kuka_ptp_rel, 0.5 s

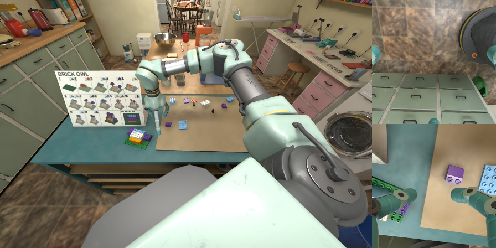R joints 98 30 -107 92 -111 91 -4, 534 -153 964, 0 0 -100, -79 -61 0, 104, tips 0 -34 147, 29 17 147, -98 57 126. L joints 104 80 -85 117 -128 133 -101, 358 429 1095, 0 0 -100, 0 -100 0, 142, tips 0 82 147, 71 -41 147, -71 -41 147. Torso joints 404. Base. Head -32 50. Camera 91 -39 1434, 54 -34 -77, -53 -85 0

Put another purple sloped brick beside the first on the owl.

R: PTP_REL {A1 -2.55, A2 3.88, A3 0.21, A4 2.19, A5 -2.55, A6 -1.19, A7 11.35}
R: GRIP(104.1)
L: PTP_REL {A1 -0.03, A2 0.01, A3 -0.02, A4 -0.10, A5 0.00, A6 -0.05, A7 -0.07}
